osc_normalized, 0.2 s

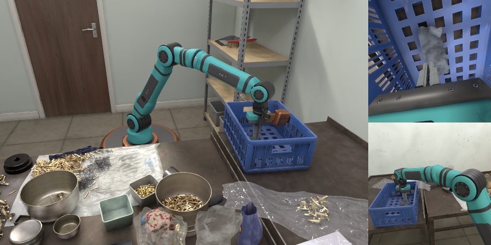R 727 538 850, 0 0 -100, 9 100 0, 4. Camera 1737 -24 1511, -86 18 -47, 20 98 1

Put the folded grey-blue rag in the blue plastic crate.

[0.027, -0.035, -0.147, -0.003, 0.006, 0.001, 0.56]
